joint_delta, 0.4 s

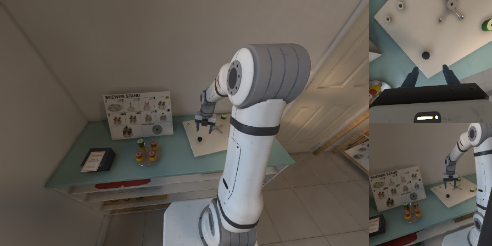R joints 2 15 118 0 47 19, 495 -16 134, 0 0 -100, -36 -93 0, 62. Torso joints 455. Base. Camera 6 143 671, 72 -6 -69, -9 -100 0

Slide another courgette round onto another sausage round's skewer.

R634534464496500500500 B500500500
